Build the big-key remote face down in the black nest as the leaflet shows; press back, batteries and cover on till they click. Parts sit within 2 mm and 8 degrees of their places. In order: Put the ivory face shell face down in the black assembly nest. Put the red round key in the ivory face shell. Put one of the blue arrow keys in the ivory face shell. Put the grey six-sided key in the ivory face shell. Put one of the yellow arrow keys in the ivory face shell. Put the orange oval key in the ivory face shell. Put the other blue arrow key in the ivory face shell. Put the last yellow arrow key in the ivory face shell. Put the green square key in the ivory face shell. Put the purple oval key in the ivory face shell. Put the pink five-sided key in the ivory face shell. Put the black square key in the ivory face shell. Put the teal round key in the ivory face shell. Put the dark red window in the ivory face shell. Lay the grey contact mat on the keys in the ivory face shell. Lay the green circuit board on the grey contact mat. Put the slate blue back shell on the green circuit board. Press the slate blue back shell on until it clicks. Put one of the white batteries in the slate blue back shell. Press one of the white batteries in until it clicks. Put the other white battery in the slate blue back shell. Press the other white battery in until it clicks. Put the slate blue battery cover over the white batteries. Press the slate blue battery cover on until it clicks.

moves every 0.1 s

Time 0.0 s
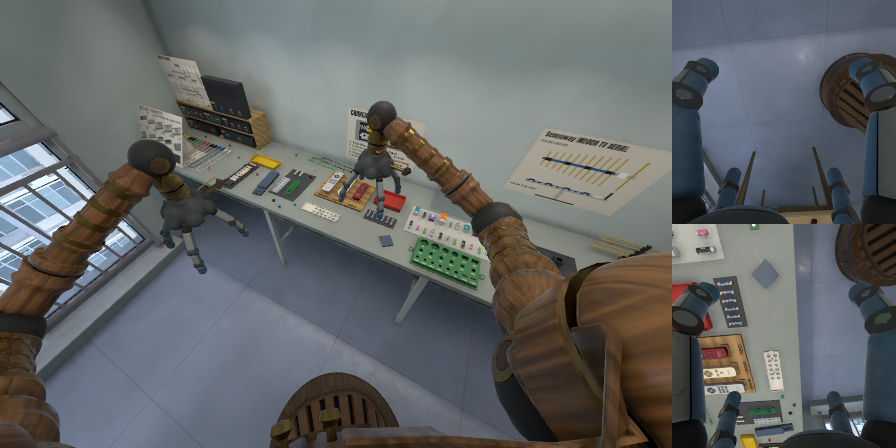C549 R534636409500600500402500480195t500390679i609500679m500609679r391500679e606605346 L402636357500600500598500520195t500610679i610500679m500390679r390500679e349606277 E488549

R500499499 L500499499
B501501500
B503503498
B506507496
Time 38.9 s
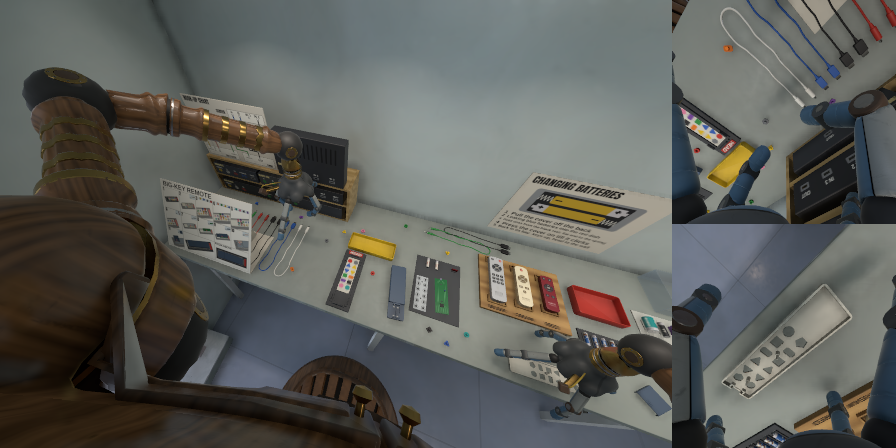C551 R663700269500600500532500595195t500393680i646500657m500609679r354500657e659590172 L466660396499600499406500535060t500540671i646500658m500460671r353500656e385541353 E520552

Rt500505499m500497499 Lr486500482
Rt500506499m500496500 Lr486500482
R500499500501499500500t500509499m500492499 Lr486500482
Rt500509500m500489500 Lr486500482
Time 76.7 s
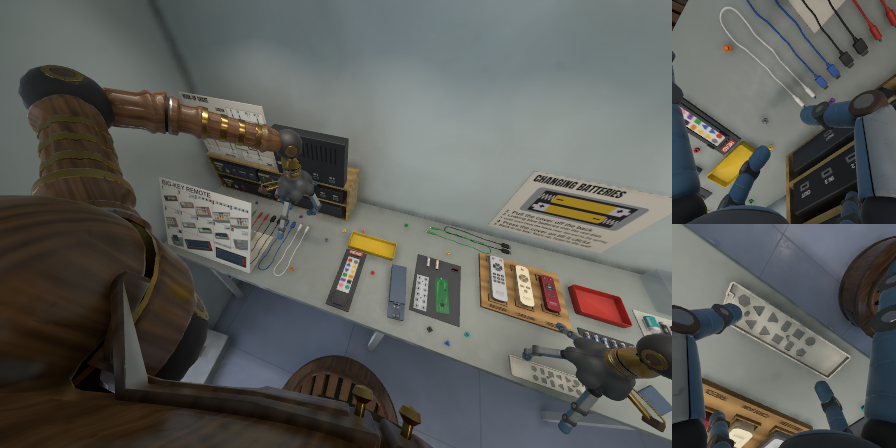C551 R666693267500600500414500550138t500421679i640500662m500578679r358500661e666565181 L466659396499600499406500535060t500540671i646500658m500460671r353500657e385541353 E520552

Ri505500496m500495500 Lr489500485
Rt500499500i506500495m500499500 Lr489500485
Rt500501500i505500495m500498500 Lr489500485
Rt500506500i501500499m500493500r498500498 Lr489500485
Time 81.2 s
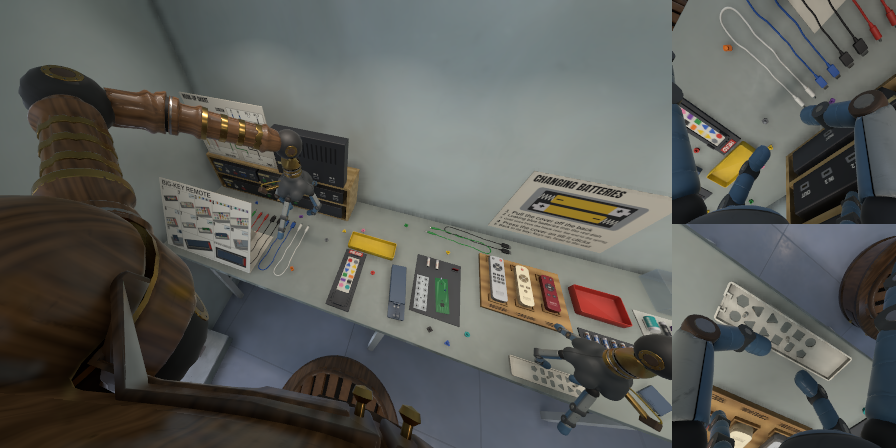C551 R665695267500600500414500550046t500467663i643500660m500533663r359500662e666566181 L466659396499600499406500535060t500540671i646500658m500460671r353500657e385541353 E520552

Rt500498502m500499500 Lr489500485
Rt500499501m500499500 Lr489500485
R499501499t500503498i502500498m500496499r498500498 Lr489500485
R499503499t500504498i504500497m500497500r498500498 Lr489500485
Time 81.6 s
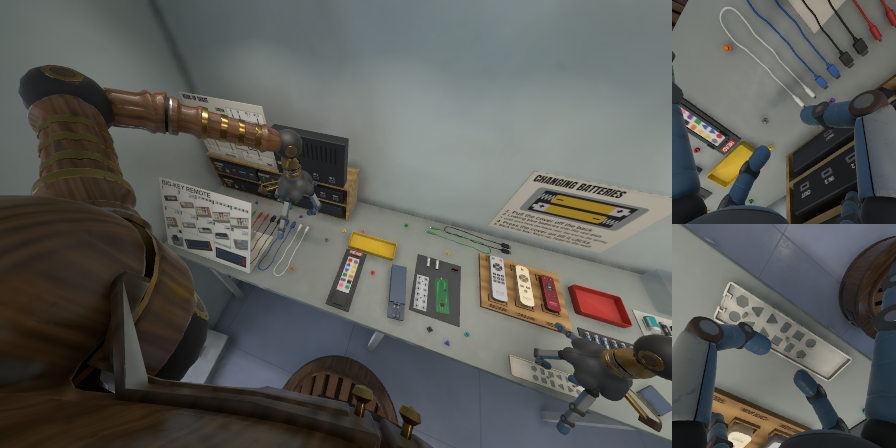C551 R665695267500600500414500550044t500467664i642500661m500530662r357500660e666566181 L466659396499600499406500535060t500540671i646500658m500460671r353500657e385541353 E520552

R500504499t500509498m500496500r498500498 Lr489500485
R500505500t500510499m500496501 Lr489500485
R499506500m500496501 Lr489500485
R499507500t500505500m500495500 Lr489500485
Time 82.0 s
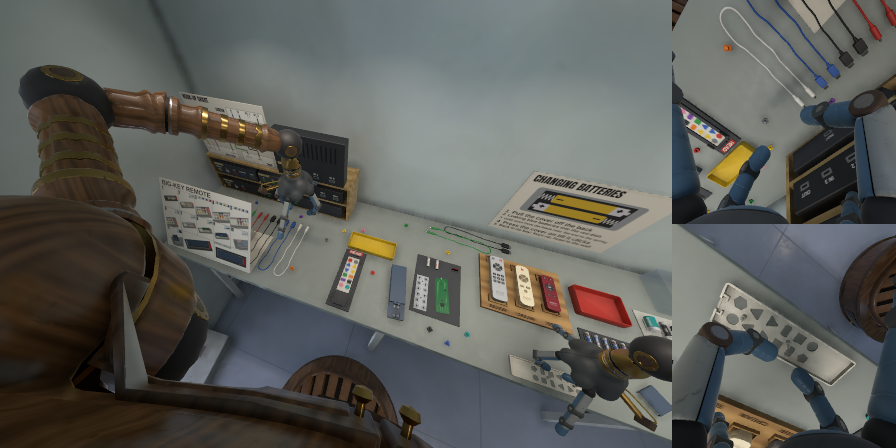C551 R665698267500600500414500550029t500477663i646500658m500526663r357500661e667568181 L466659396499600499406500535060t500540671i646500658m500460671r353500657e385541353 E520552

R499507499t500505500m500495500e501505504 Lr489500485
R499507499m500495500e501505504 Lr489500485
R499506499t500500501m500498500e501504503 Lr489500485
R499506499t500502499i498500502m500496498r498500498e501504502 Lr489500485
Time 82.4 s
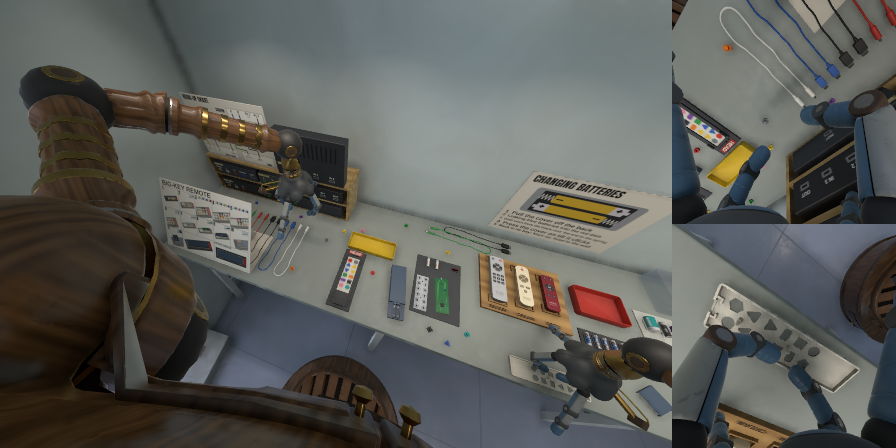C551 R665701267500600500414500550021t500480663i646500658m500521663r357500661e667570182 L466659396499600499406500535060t500540671i646500658m500460671r353500657e385541353 E520552

R500504500t500501500i500499500m500499500r497500497 Lr489500485
R500502500t500502499i499500500m500497499 Lr489500485
Rt500503498i496500503m500495497r499500499 Lr489500485
Rt500499500i501500499m500499500r495500496 Lr489500485
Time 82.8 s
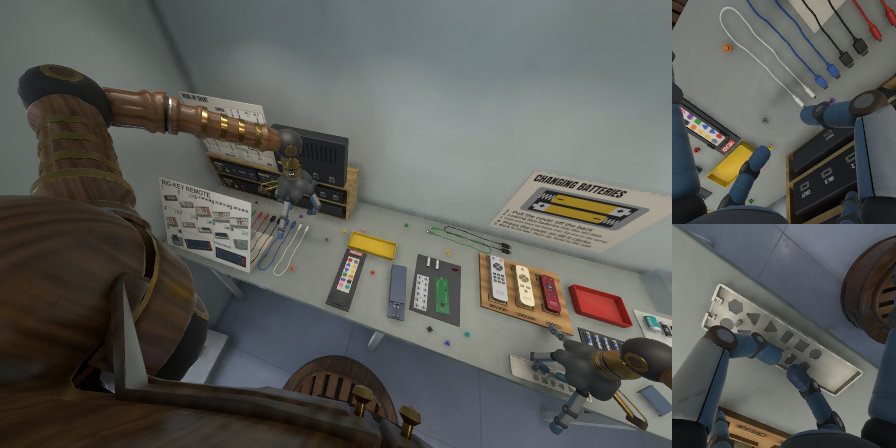C551 R665702267500600500414500550015t500483661i643500659m500517661r359500662e667570183 L466658396499600499406500535060t500540671i646500658m500460671r353500657e385540353 E520552

Rt500499501 Lr489500485
Rm500502502 Lr489500485
Ri501500499r498500498 Lr489500485
Lr489500485
Lr489500485
Lr489500485
Lr489500485
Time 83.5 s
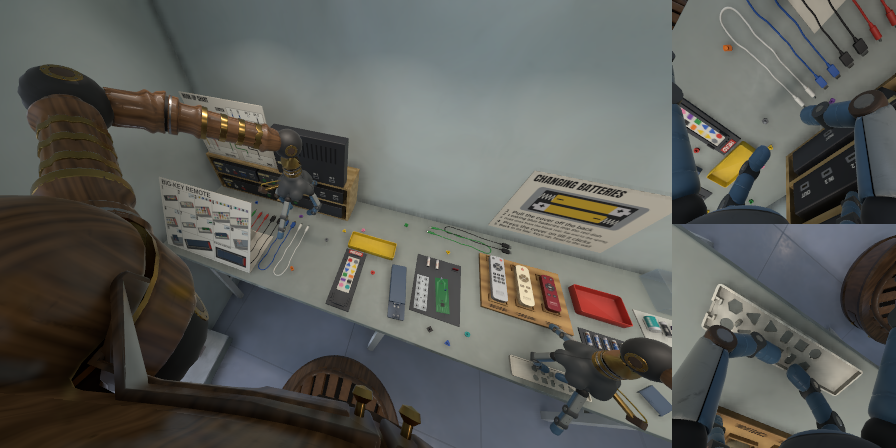C551 R665702267500600500414500550018t500481663i646500657m500519663r354500657e667570183 L466658396499600499406500535060t500540671i646500658m500460671r353500657e385540353 E520552

R498500498501499500500 Lr489500485
R498500496501498500500 Lr489500485
R498501495500497500500 Lr489500485
R497502495500496500500 Lr489500485
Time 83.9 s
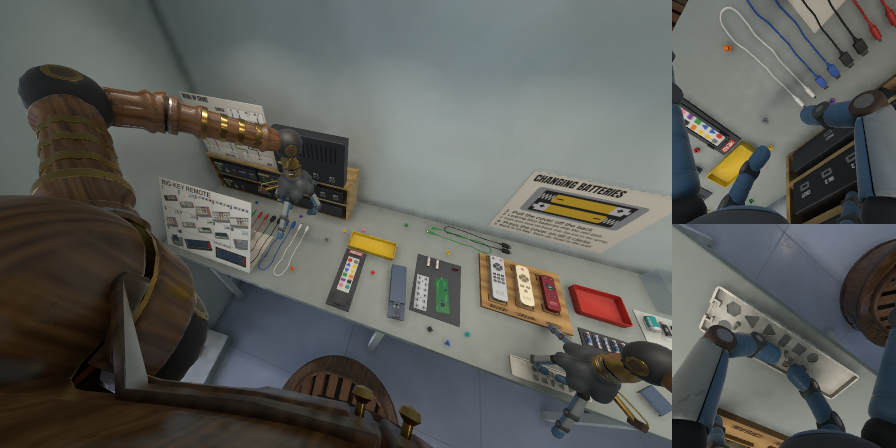C551 R665702266500600500412500547018t500481663i646500657m500519663r354500657e666570182 L466658396499600499406500535060t500540671i646500658m500460671r353500657e385540353 E520552

R497503495500496500500 Lr489500485
R499503496 Lr489500485
R499503498500499500500 Lr489500485
R499503500 Lr489500485
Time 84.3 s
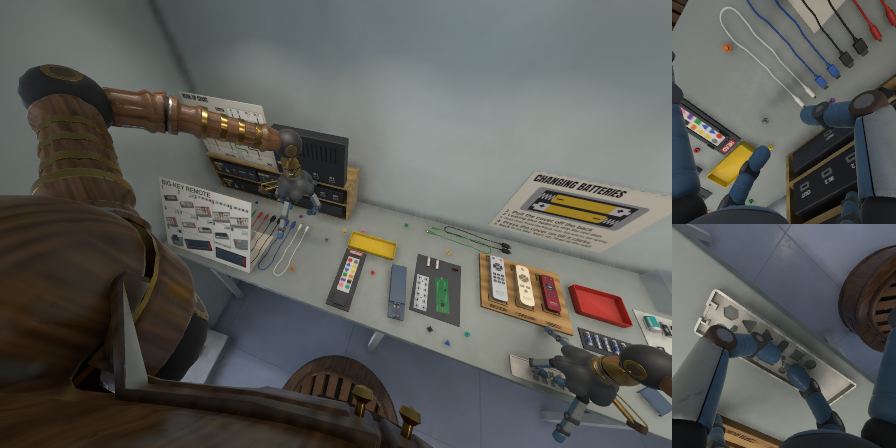C551 R664704265500600500410500544018t500481663i646500657m500519663r354500657e666571181 L466658396499600499406500535060t500540671i646500658m500460671r353500657e385540353 E520552

R499503500 Lr489500485
Lr489500485
R499500500 Lr489500485
Lr489500485
Lr489500485
Lr489500485
Lr489500485
Lr489500485
Lr489500485
Lr489500485
R500500499t500502500m500499500 Lr489500485
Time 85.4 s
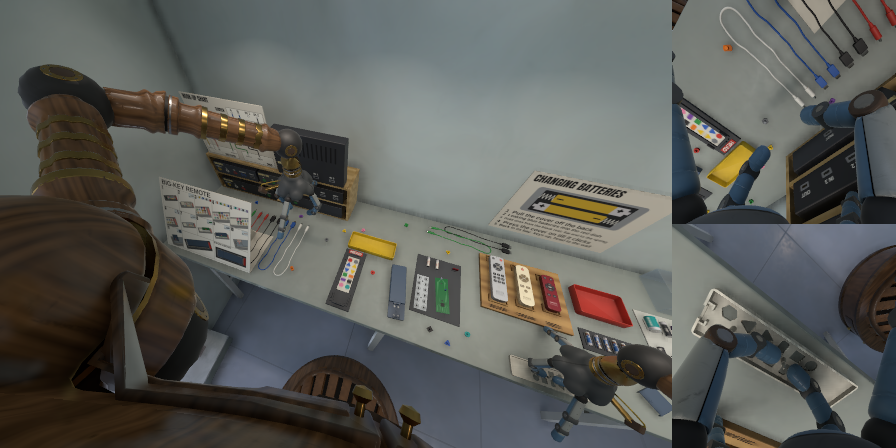C551 R664705265500600500410500544017t500481663i646500657m500519663r354500657e666571181 L466658396499600499406500535060t500540671i646500658m500460671r353500657e385540353 E520552

Rt500505500m500495500 Lr489500485
R499500499 Lr489500485
Rt500505500m500495500 Lr489500485
R499500500t500505500m500495500 Lr489500485
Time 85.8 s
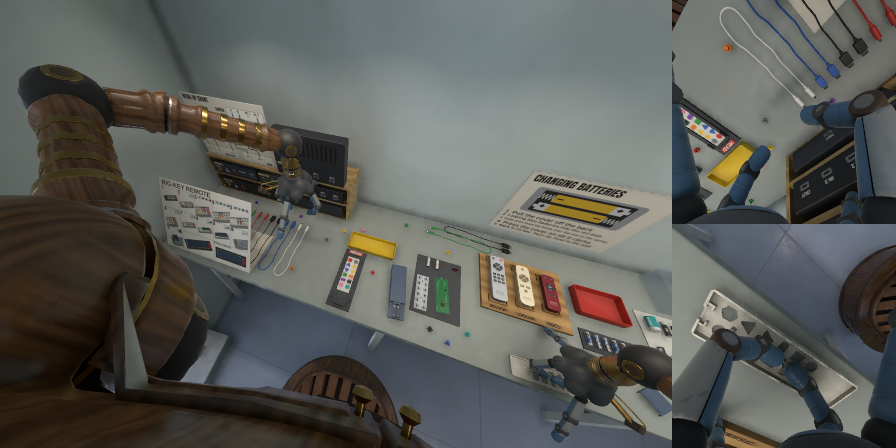C551 R665705265500600500410500544006t500487662i646500657m500514662r354500657e666572181 L466658396499600499406500535060t500540671i646500658m500460671r353500657e385540353 E520552

Rm500495500 Lr489500485
Rt500499500m500495500 Lr490500487
Rt500500499m500499500 Lr490500487
Rt500503498i496500503m500496497r504500503 Lr490500487
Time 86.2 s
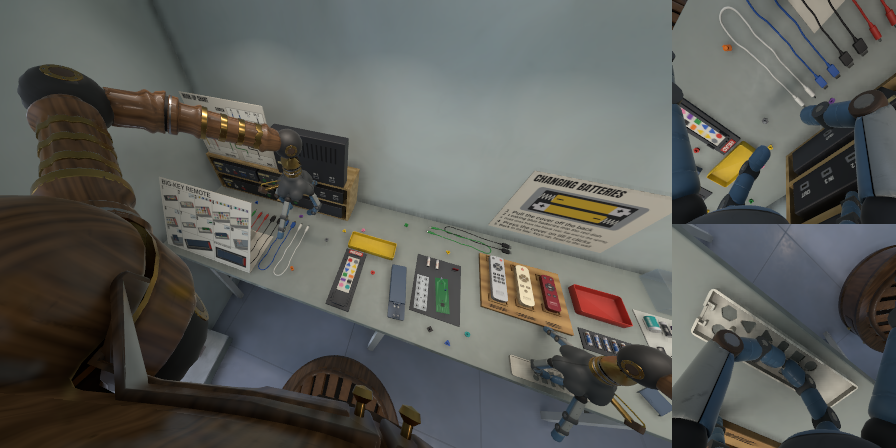C551 R664705265500600500410500544001t500489662i646500657m500510662r354500657e666572181 L467658396499600499406500535060t500540671i646500658m500460671r354500657e385540353 E520552

Rt500505498i493500506m500496497r507500506 Lr488500486
Ri492500506r508500506 Lr489500487
Ri492500506r508500506 Lr489500487
Ri492500506m500496497r508500506 Lr491500489
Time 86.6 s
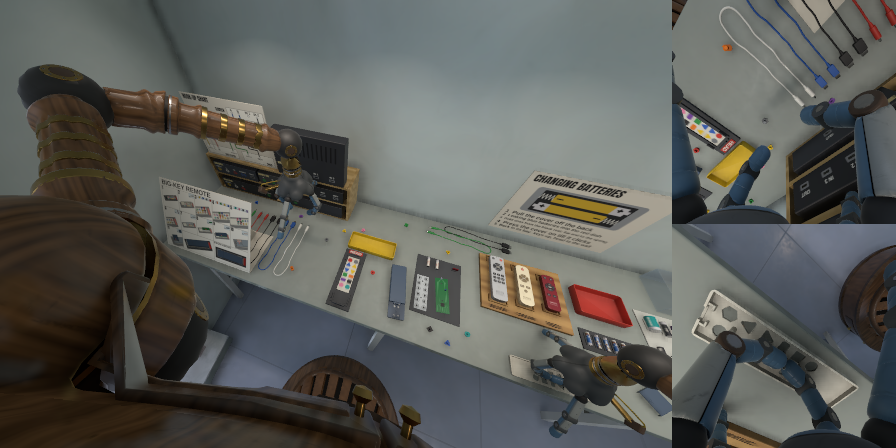C551 R665705265500600500410500544000t500491662i637500664m500509662r363500664e666572181 L467658396499600499406500535060t500540671i646500658m500460671r354500657e385540353 E520552

Ri492500505r508500505 Lr494500492
R499498499i493500505r508500505 Lr494500492
R499496499i492500505r508500505 Lr491500489
R499494499 Lr490500487
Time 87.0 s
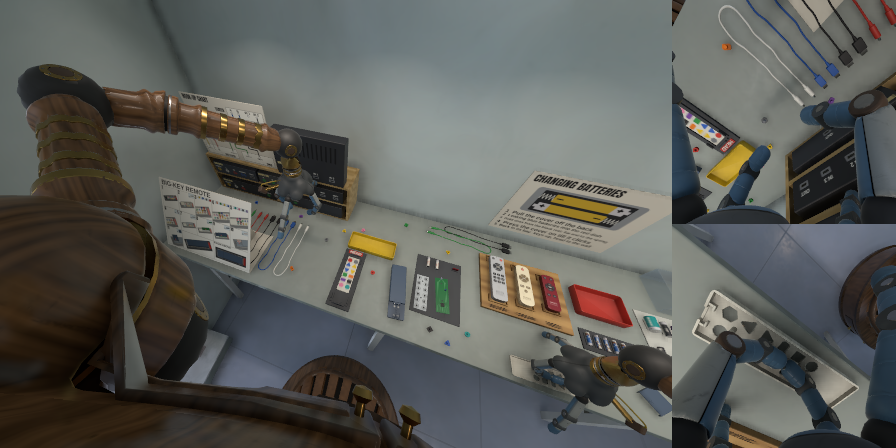C551 R664704265500600501410500544000t500491662i628500670m500509662r371500669e666571181 L467658396499600500406500535060t500540671i646500658m500460671r355500658e385540353 E520552

R499492500i493500504r507500504 Lr489500486
R500491500i494500503r507500504 Lr488500485
R500491499 Lr488500484
R499493499 Lr487500483
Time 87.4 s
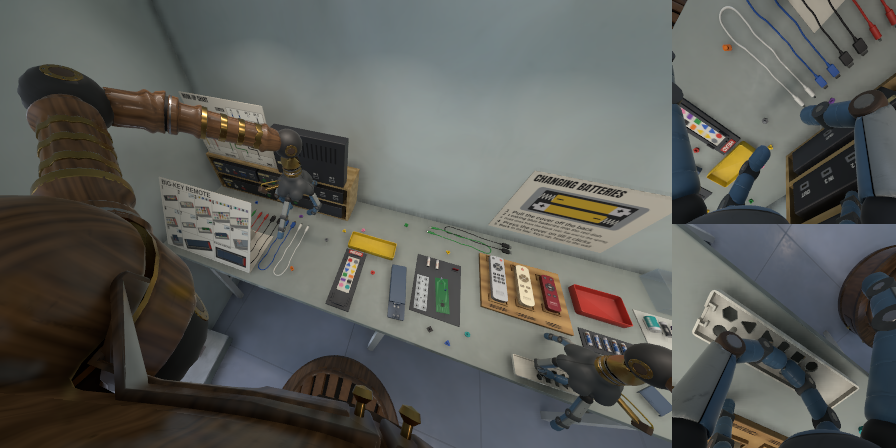C551 R664701265500600501410500544000t500491662i622500674m500509662r378500674e666569180 L466658396499600499406500535060t500540671i646500658m500460671r354500657e385540353 E520552

R499495499 Lr488500484
R499497500 Lr488500485
Lr488500485
Lr488500485
Lr488500485
Lr488500485
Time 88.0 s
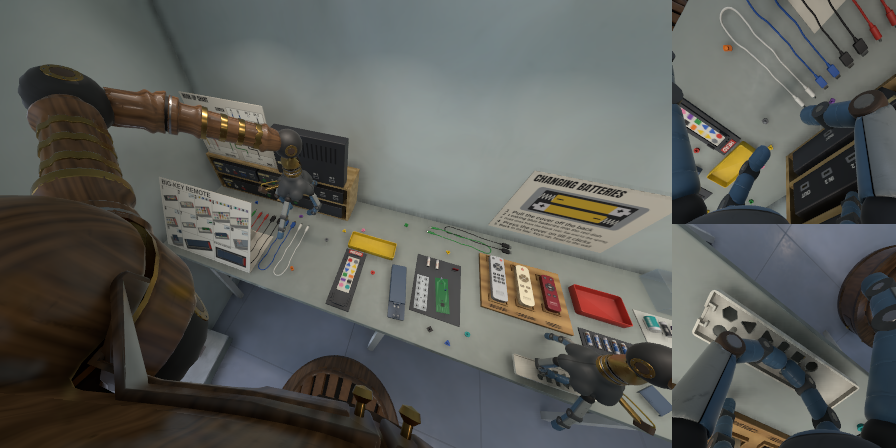C551 R664700265500600500410500544000t500491662i621500674m500509662r378500674e666568180 L466658396499600499406500535060t500540671i646500658m500460671r353500657e385540353 E520552

R496494502500499500500 Lr488500485
R491488506500497500500 Lr488500485
R486482511500495500500 Lr488500485
R481479514500494500500 Lr488500485
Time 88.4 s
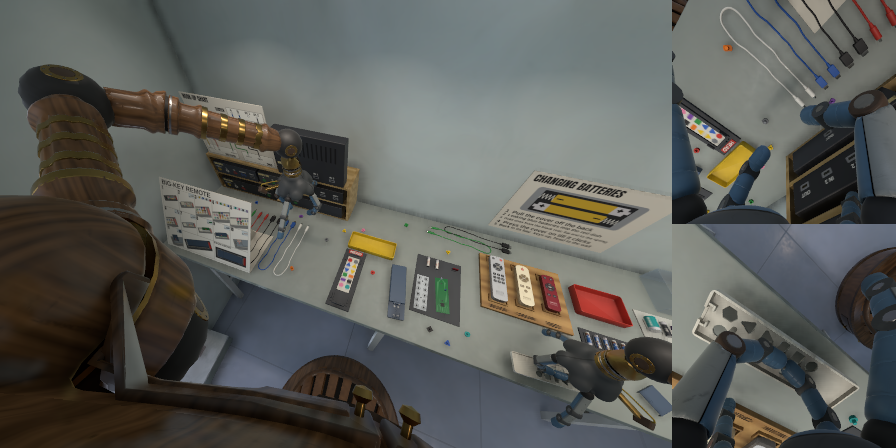C551 R661696268500600501408500540000t500491662i621500674m500509662r378500674e667565182 L466658396499600499406500535060t500540671i646500658m500460671r353500657e385540353 E520552

R477482516500493500500 Lr488500485
R473487518500492500500e507496521 Lr488500485
R472492519500490500500e508498524 Lr488500485
R471495518500489500500e507502525 Lr488500485
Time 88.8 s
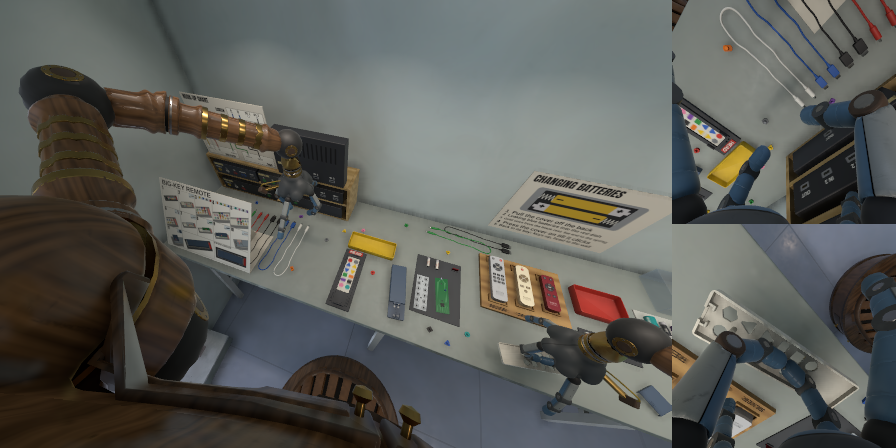C551 R650690276500600501404500528000t500491662i621500674m500509662r378500674e670563190 L466659396499600499406500535060t500540671i646500658m500460671r353500657e385540353 E520552

R470495518500489500500e507503526 Lr488500485
R469495518500489500500e507503528 Lr488501485
R468496518500489501500e506505530 L500499501r488501485
R468495519500489501500 Lr489500485
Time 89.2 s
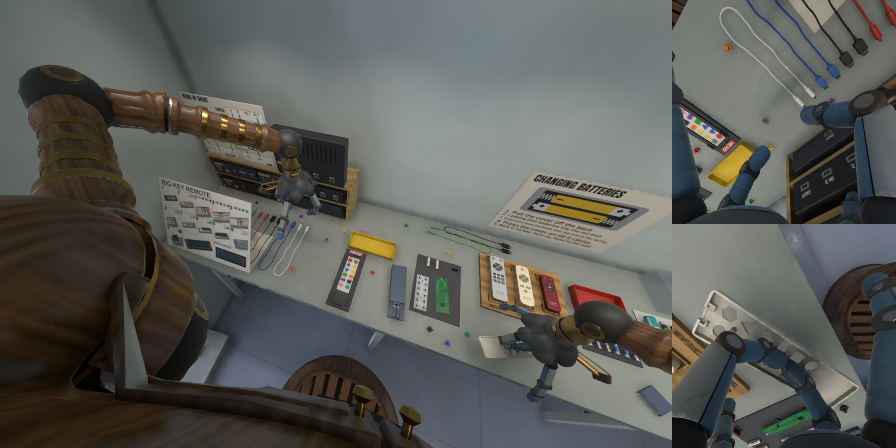C551 R637688284500600500401500512000t500491662i621500674m500509662r378500674e672564201 L466659396499600499406500535060t500540671i646500658m500460671r353500657e385540353 E520552

R466497520500489500500 Lr488500485
R465497520500489500500 Lr489500485
R466497519500489500500 Lr489500485
R465497519501489500500 Lr489500485
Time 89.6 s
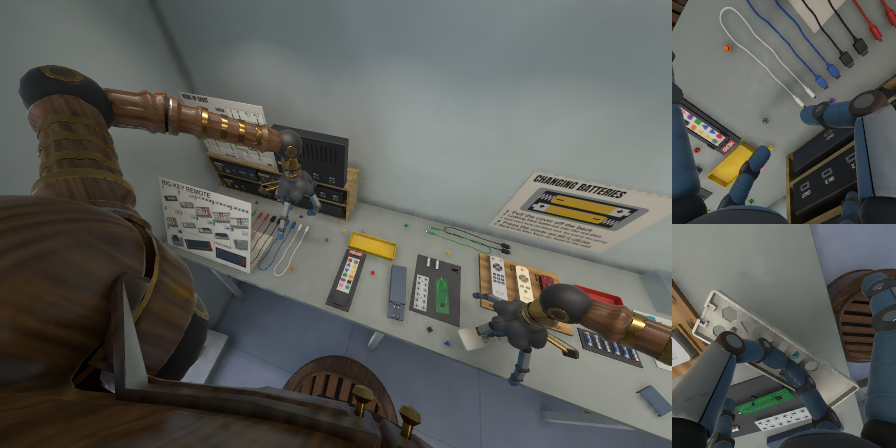C551 R622687293500600500400500495000t500491662i621500674m500509662r378500674e674568216 L466659396499600499406500535060t500540671i646500658m500460671r353500657e385541353 E520552

R464497520501489501500 Lr489500485
R465497520500489501500 Lr489500485
R465497519500489500500 Lr489500485
R464498519500489500500 Lr489500485
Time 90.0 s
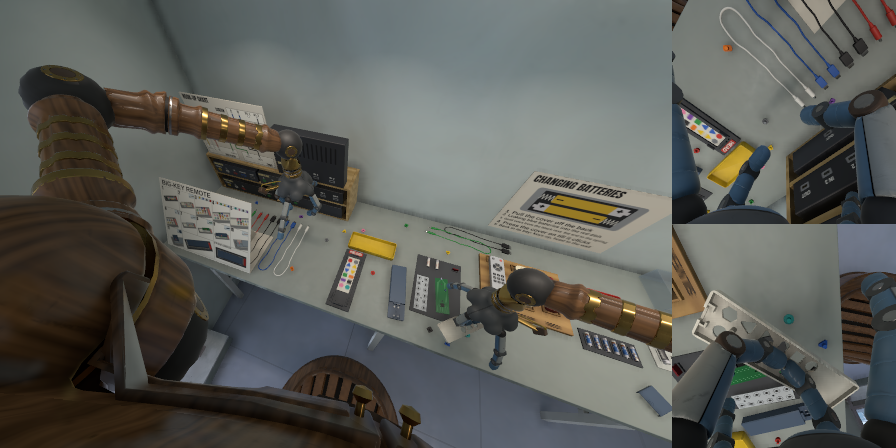C551 R607686301500600500402500478000t500491662i621500674m500509662r378500674e673572234 L466659396499600499406500535060t500540671i646500658m500460671r353500657e385540353 E520552

R463498518500489500500 Lr489500485
R463498518501489500500e490506546 Lr489500485
R463498517501489500500e487506546 Lr489501485
R464498517500489500500 Lr489501485
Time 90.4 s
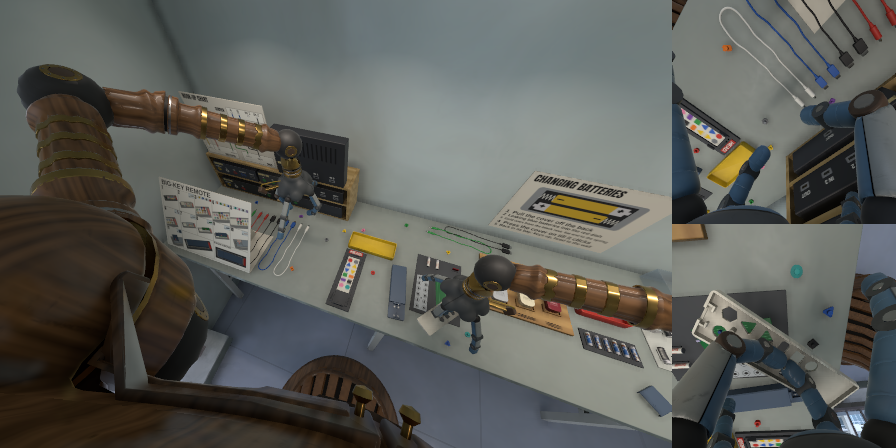C551 R591685310500600501408500462000t500491662i621500674m500509662r378500674e669575254 L467659395499600499406500535060t500540671i646500658m500460671r353500657e385540352 E520552

R464498518500489501500 Lr488501485
R464499518500489501500 Lr489501485
R464499516500489500500 Lr489500485
R464499516501489500500 Lr489500485
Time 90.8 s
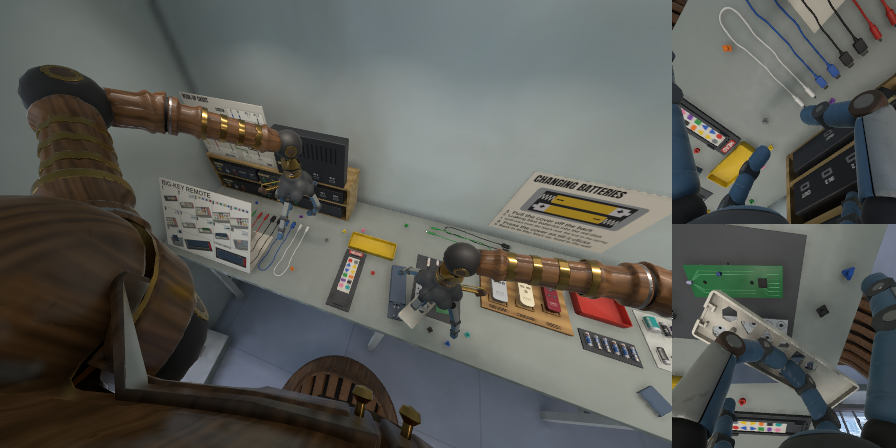C551 R575685317500600500415500447000t500491662i621500674m500509662r378500674e661578272 L467659395499600499406500535060t500540671i646500658m500460671r353500657e385540352 E520552

R464499517501489501500 Lr489500485
R464500516501490501500 Lr489501485
R465500515501491500500 Lr489501485
R465499515500492500500e472503536 Lr489501485
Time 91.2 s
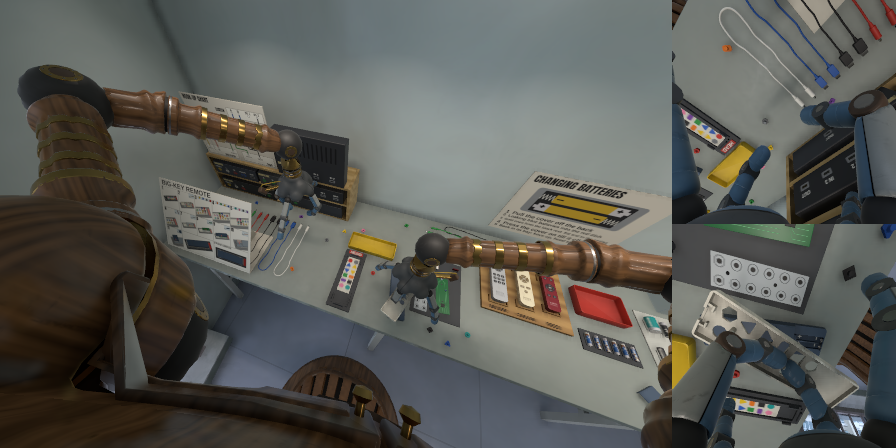C551 R559685325500600500425500434000t500491662i621500674m500509662r378500674e651582288 L467659395499600499406500535060t500540671i646500658m500460671r353500657e385540352 E520552

R465499516500492500500 Lr489501485
R465500516501492501500 Lr489501485
R465500515501492501500 Lr489501485
R465500515500492500500 Lr489501485
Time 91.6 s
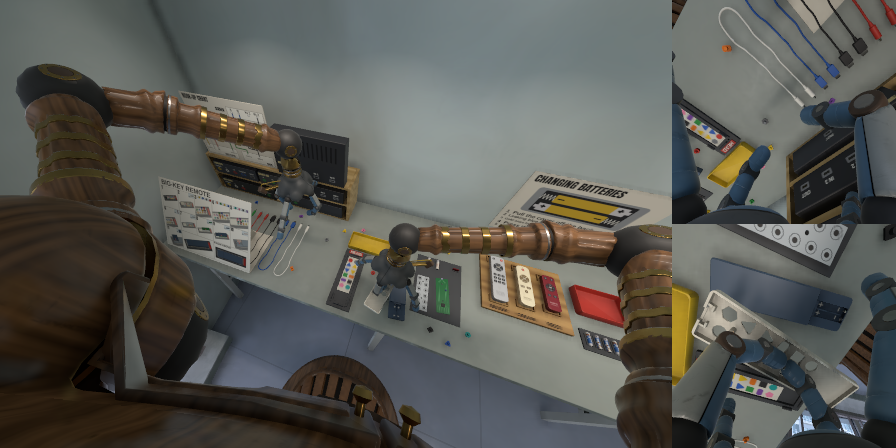C551 R543685332499600500433500425000t500491662i621500674m500509662r378500674e638583301 L467658395499600499407500536060t500540671i646500658m500460671r353500657e385540352 E520552

R465500514500492500500 Lr489501485
R465501514501492501500e468502524 Lr489501485
R465500514501492501500 Lr489501485
R465500514501492500500 Lr489501485
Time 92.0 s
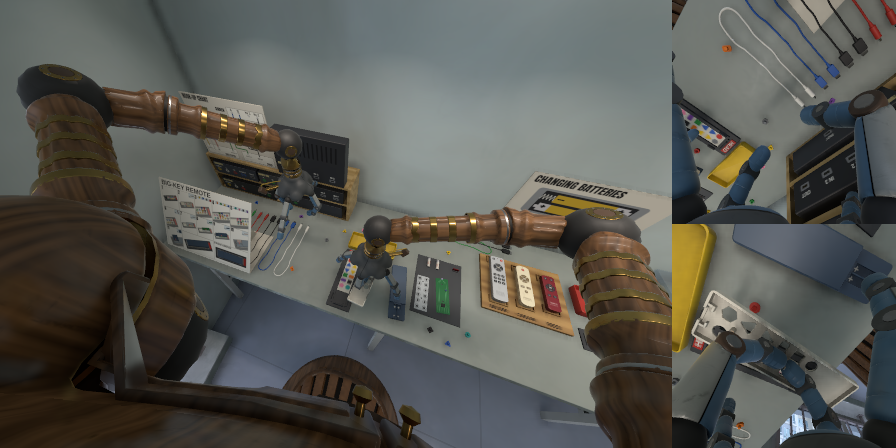C551 R528686339499600500443500418000t500491662i621500674m500509662r378500674e624584313 L467659395499600499407500536060t500540671i646500658m500460671r353500657e385540352 E520552

R468501512501493500500 Lr489501485
R472500511501494501500 Lr489500485
R478500508501495501500 Lr489501485
R485500505500497500500 Lr489501485
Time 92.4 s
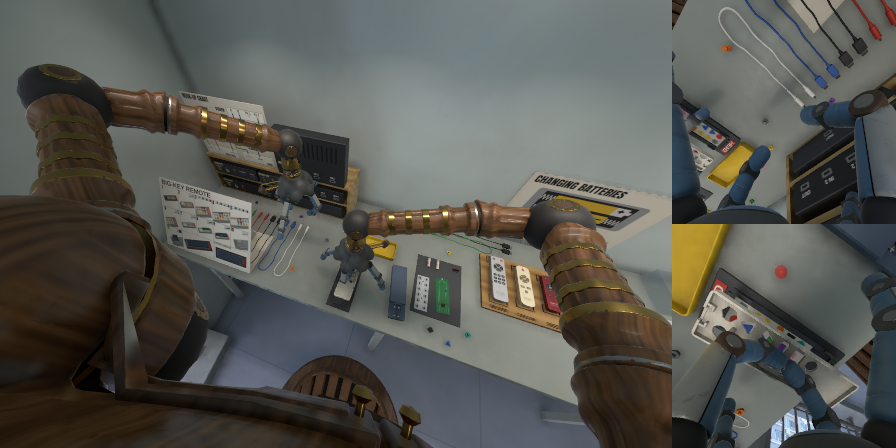C551 R515686344500600500451500413000t500491662i621500674m500509662r378500674e612586319 L467659395499600499407500536060t500540671i646500658m500460671r353500657e385540352 E520552

R492500502500498500500 Lr489501485
R498499500501499501500 Lr489501485
Lr489501485
R501499499 Lr489501485
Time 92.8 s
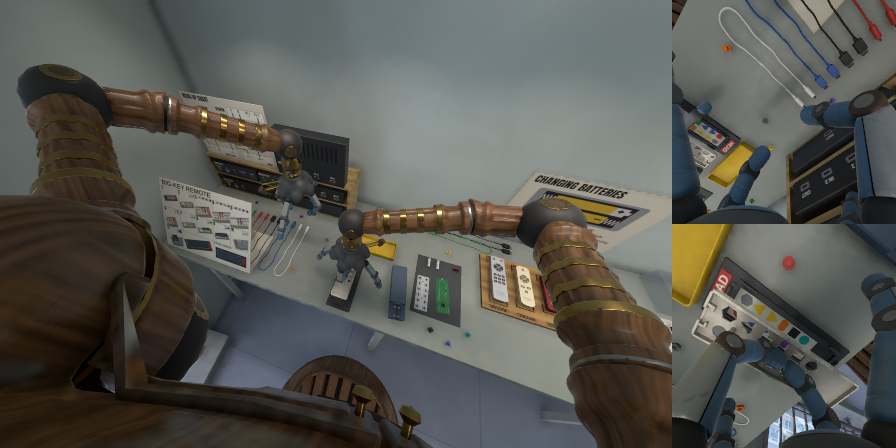C551 R513686345499600500453500412000t500491662i621500674m500509662r378500674e610586320 L467659395499600499407500536060t500540671i646500658m500460671r353500657e385540352 E520552

Lr489501485
Lr489501485
Lr489501485
Lr489501485
R502499499 Lr489501485
Lr489501485
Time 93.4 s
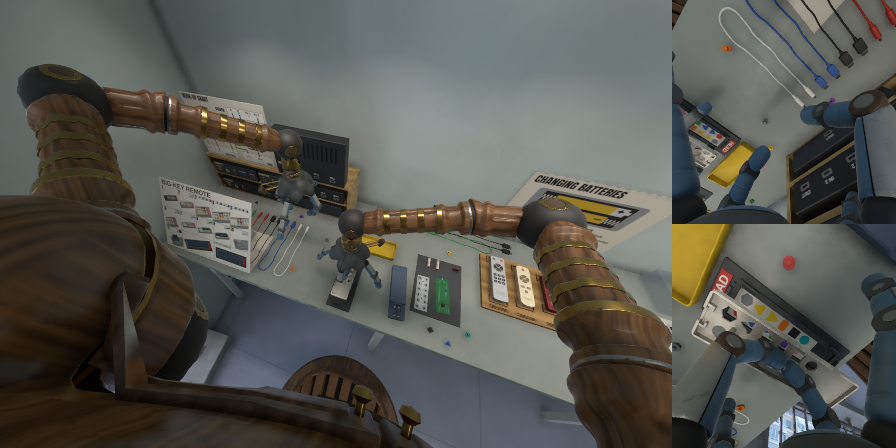C551 R513686345499600500453500412000t500491662i621500674m500509662r378500674e611586320 L467659395499600499407500536060t500540671i646500658m500460671r353500657e385540352 E520552

Lr489501485
Lr489500485
R500501499 Lr489500485
R500503499 Lr489500485
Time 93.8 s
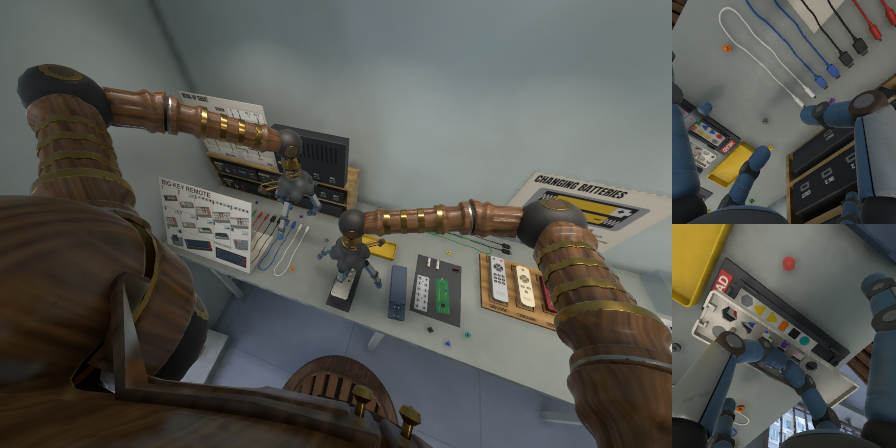C551 R513687345499600500453500412000t500491662i621500674m500509662r378500674e611586320 L467659395499600499407500535060t500540671i646500658m500460671r353500657e385540352 E520552

R501506498e496501502 Lr489501485
R501508498500500499500 Lr489501485
R501510499 Lr489501485
R501512499 Lr489501485
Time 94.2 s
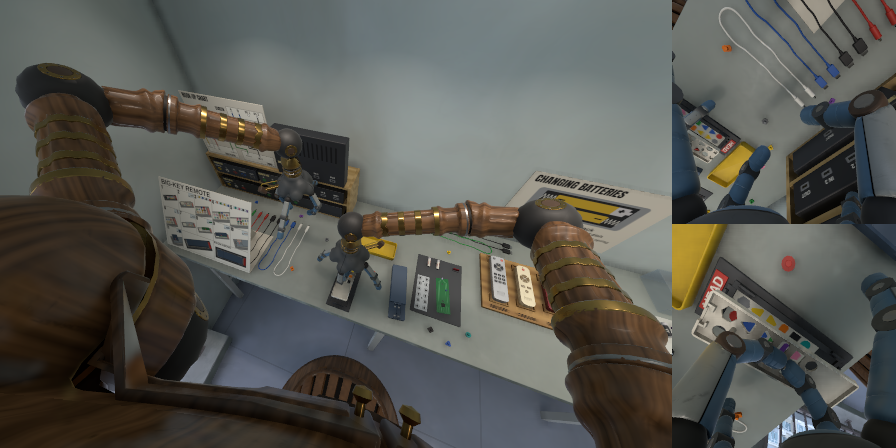C551 R513690345500600500453500412000t500491662i621500674m500509662r378500674e609587320 L467658395500600499407500536060t500540671i646500658m500460671r353500657e385540352 E520552

R501512499 Lr489501485
R501512499500501500500 Lr489501485
R501512499 Lr489501485
R501511499 Lr489501485
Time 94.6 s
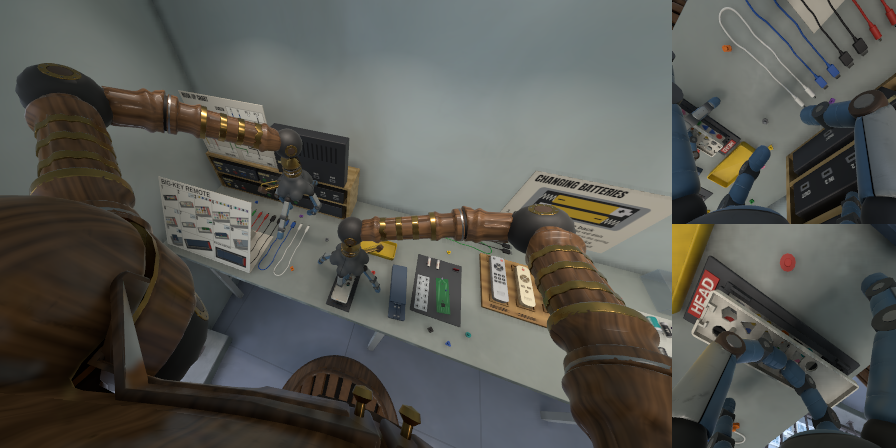C551 R513696345500600500452500412000t500491662i621500674m500509662r378500674e608591320 L467658395499600499407500535060t500540671i646500658m500460671r353500657e385540352 E520552

R501509499 Lr489501485
R501506499500500500500 Lr489501485
R500503499 Lr489501485
R500501499 Lr489501485
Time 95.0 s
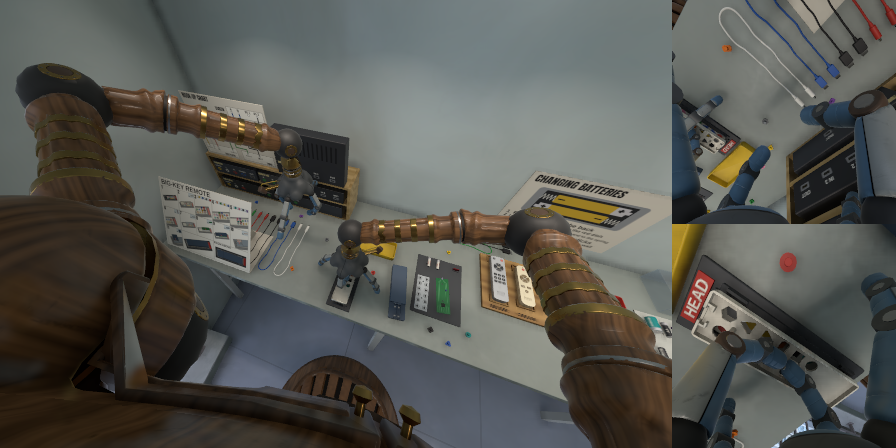C551 R513698345500600500452500412000t500491662i621500674m500509662r378500674e608593319 L467658395499600499407500536060t500540671i646500658m500460671r353500657e385540352 E520552

Lr489501485
Lr489501485
Lr489501485
Lr489501485
Lr489501485
Lr489501485
R500500500 Lr489501485
R500501500 Lr489501485
R500502499 Lr489501485
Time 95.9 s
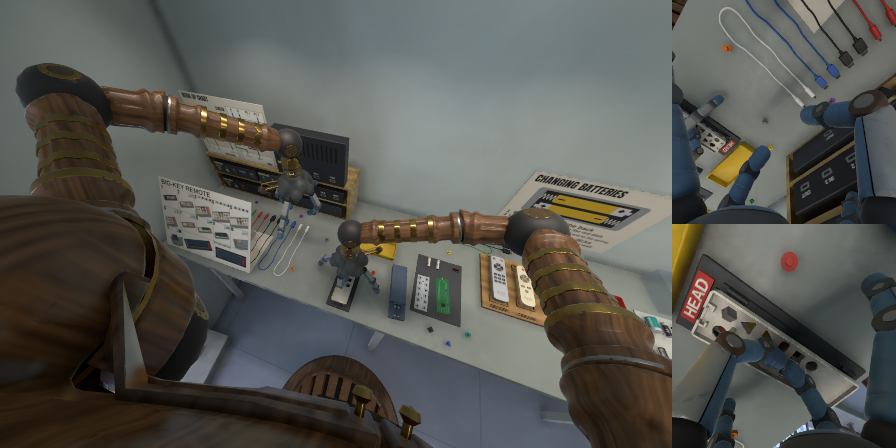C551 R513699345500600500452500412000t500491662i621500674m500509662r378500674e608593319 L467658395499600499407500536060t500540671i646500658m500460671r353500657e385540352 E520552

R501503499 Lr489501485
R501502499 Lr489501485
R501502499 Lr489501485
R501502499 Lr489501485
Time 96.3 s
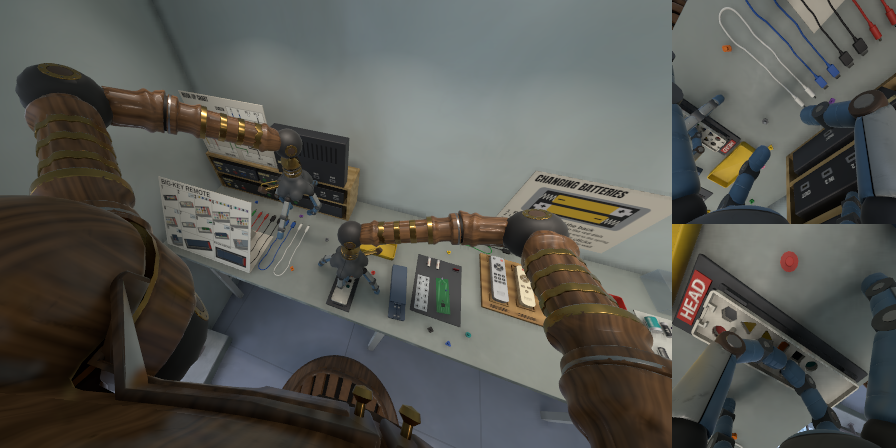C551 R513700345500600500452500412000t500491662i621500674m500509662r378500674e607594319 L467658395499600499407500536060t500540671i646500658m500460671r353500657e385540352 E520552

R500502499 Lr489501485
R500502499 Lr489501485
R501502499 Lr489501485
R501501499 Lr489501485
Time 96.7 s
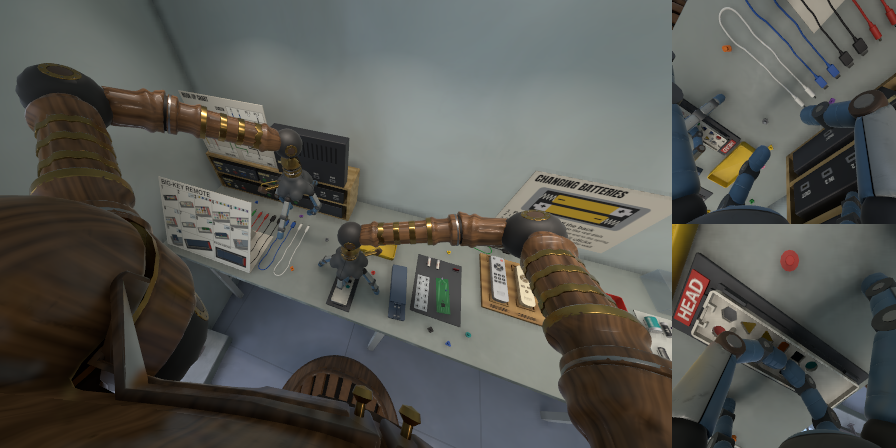C551 R513701345500600500452500412000t500491662i621500674m500509662r378500674e607594319 L467658395499600499407500536060t500540671i646500658m500460671r353500657e385540352 E520552

R501501499 Lr489501485
Rm500497498 Lr489501485
Lr489501485
Lr489501485
Lr489501485
Lr489501485
Lr489501485
Rt500501499m500498499 Lr489501485
Rt500501500m500499500 Lr489501485
Rt500499500m500501500 Lr489501485
Rt500498500m500502500 Lr489501485
Rt500497500m500503500 Lr489501485
Rt500496500m500504500 Lr489501485
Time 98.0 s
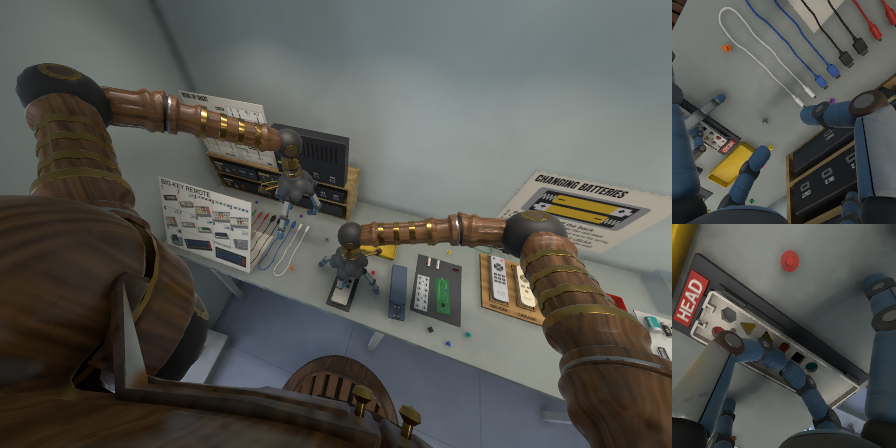C551 R513702345500600500452500412001t500490661i621500674m500511661r378500674e607595319 L467658395500600499407500536060t500540671i646500658m500460671r353500657e385540352 E520552

Rt500492501i508500496m500508501r492500496 Lr489501485
Rt500491502i516500491m500509502r485500491 Lr489501485
Rt500492502i519500488m500508502r482500488 Lr489501485
Rt500494502i515500490m500506502r485500489 Lr489501485
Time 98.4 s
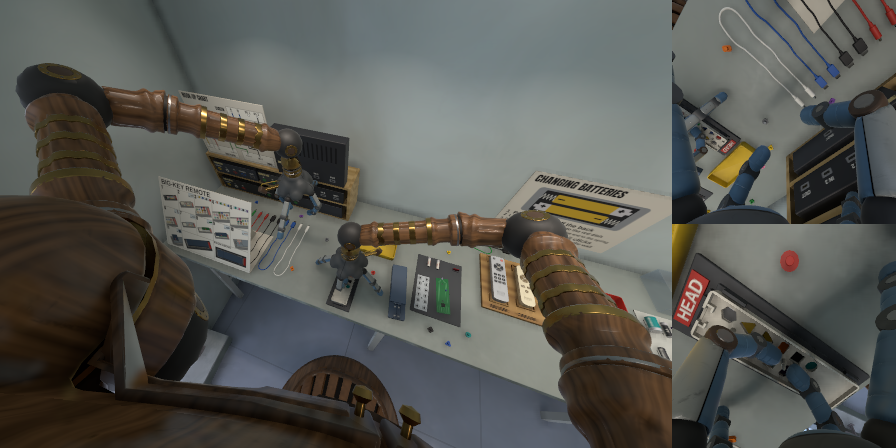C551 R513701345500600500452500412017t500482662i637500665m500518662r364500665e607594319 L467658395499600499407500536060t500540671i646500658m500460671r353500657e385540352 E520552

Ri511500491m500504502r488500490 Lr489501485
R501499499t500501500i506500495m500499499r493500495 Lr489501485
R501496499t500504498i498500501m500494497r502500502 Lr489501485
R500493499t500507496i492500506m500490494r508500506e499493502 Lr489501485
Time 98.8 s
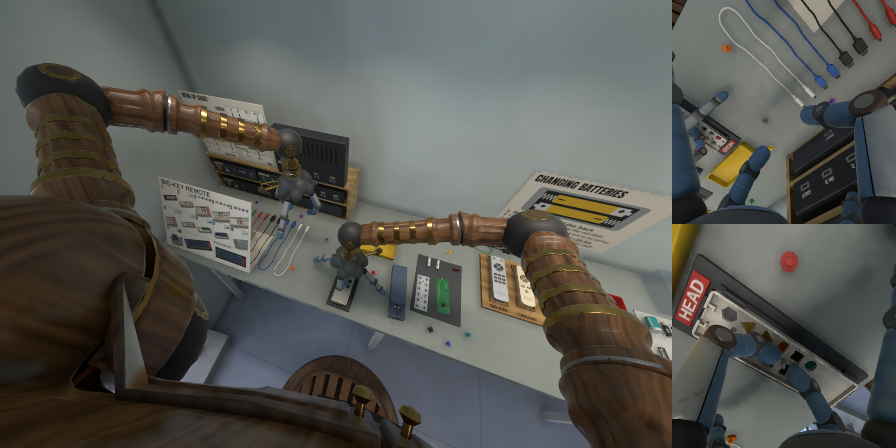C551 R513700345500600500452500412014t500483661i643500660m500517661r357500660e607594319 L467658395500600499407500536060t500540671i646500658m500460671r353500657e385540352 E520552

R500491499r508500506e499493502 Lr489500485
Rt500498502i505500496m500503503r495500496 Lr488500485
Rt500496504 Lr489501485
Lr489501485
